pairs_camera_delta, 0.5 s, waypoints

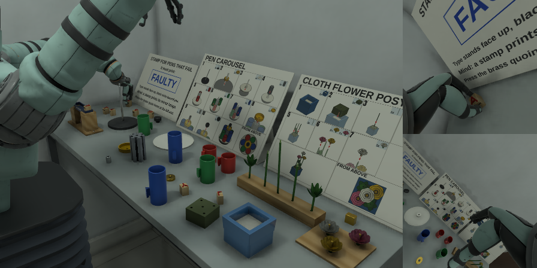R -103 -281 911, 1 92 39, 79 -25 56, 81, tips 13 -10 103, 18 89 104, 3 89 105. L -328 -149 1650, 1 92 39, -32 38 -87, 11, tips 13 -22 105, 13 -53 106, 5 -37 62. Base. Camera 530, -1 -92 -39

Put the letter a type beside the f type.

R: position x=+0 y=+0 z=+0 | L: position x=-1 y=-23 z=-13 rotation rx=-0.1 ry=+0.4 rz=+0.2 grip=-11 thumb thumb_x=+1 thumb_y=-12 thumb_z=-3 index index_x=+2 index_y=+12 index_z=-4 middle middle_x=+0 middle_y=+0 middle_z=-4
